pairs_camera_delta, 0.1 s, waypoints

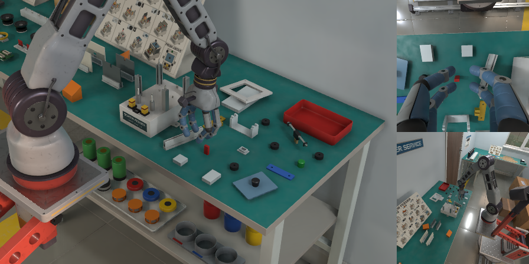R -2 3 1717, -12 85 51, -75 -42 52, 25, tips 18 -21 147, 18 21 147, -18 21 147, -18 -21 147. Base. Camera 1100, 2 -80 -59

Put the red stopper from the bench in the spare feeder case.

position x=+12 y=+24 z=+9 rotation rx=-0.2 ry=+0.2 rz=-0.3 grip=-1 thumb thumb_x=+0 thumb_y=+1 thumb_z=+0 index index_x=+0 index_y=-1 index_z=+0 middle middle_x=+0 middle_y=+0 middle_z=+0 ring ring_x=+0 ring_y=+0 ring_z=+0 | base forward=+0 left=+0 turn_left=+0.0
